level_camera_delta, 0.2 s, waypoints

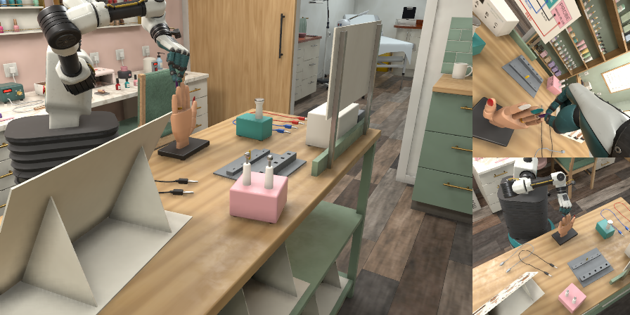R -191 243 1285, -5 95 -31, 84 -12 -53, 0, tips 15 39 123, 17 52 125, 7 45 63, -10 43 56, -22 42 51. Base. Camera 503, 0 38 93, 100 -1 0

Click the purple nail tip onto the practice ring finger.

R500505500t505521491i504481490m500500500r500499500l500500500 B500500500
